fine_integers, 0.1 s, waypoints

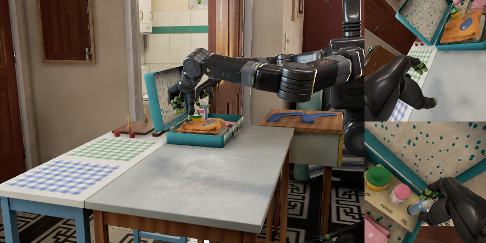R 665 -226 100, 0 0 -100, 99 15 0, 23, tips 15 26 125, 24 63 126, 6 64 126, -10 43 56, -22 41 51. L 553 376 183, 8 -8 -99, -72 68 -11, 67, tips 15 -6 124, 23 -88 126, 6 -88 125, -10 -40 66, -21 -39 59. Base. Camera 93 1668 460, 33 -92 -22, -94 -34 -2
66471,-22605,9966,20525,23764,-9,2267,1486,2608,12452,2381,6329,12563,567,6420,12616,-992,4280,5590,-2170,4144,5131,55328,37557,18260,-12240,28452,-1541,6684,1530,-588,12437,2350,-8762,12562,649,-8783,12536,-1004,-3992,6596,-2143,-3854,5910,0,0,0

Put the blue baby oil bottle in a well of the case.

66555,-22632,9538,20486,23787,-65,876,1575,3998,12134,2281,5841,12380,614,5721,12317,-1005,4309,5567,-2073,3983,5307,55336,37626,18287,-12299,28429,-1519,6612,1540,-642,12433,2345,-8708,12561,642,-8730,12538,-1010,-3981,6596,-2063,-3870,5881,43,35,4
